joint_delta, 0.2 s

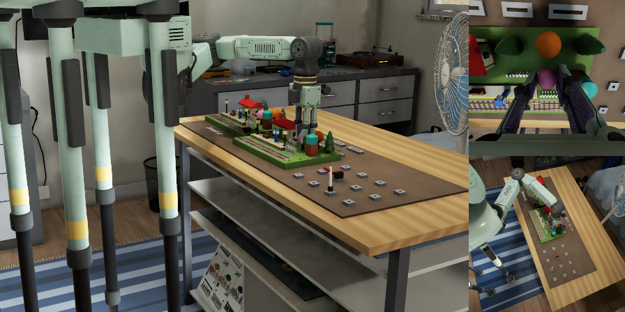R joints -36 98 81 125 79 93 -72, 573 -176 70, 0 0 -100, -29 -96 0, 31. Torso joints 619. Base. Camera -673 -1133 478, 68 67 -29, 70 -71 0

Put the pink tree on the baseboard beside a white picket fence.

R499501499502501499499491 B500500500
